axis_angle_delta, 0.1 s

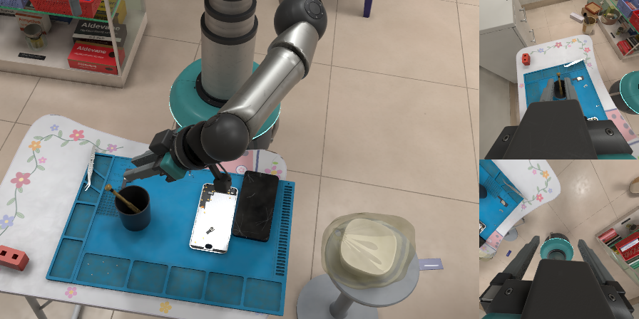R 431 14 926, 0 0 -100, 0 -100 0, 80. L 507 395 844, 40 -58 -71, -82 -57 0, 21. Camera 695 875 1589, -38 -43 -82, -80 60 6

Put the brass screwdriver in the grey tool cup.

right position: 0.0 0.0 0.0
left position: -0.3 0.4 1.5; rotation: -0.95 0.05 -0.31 0.2
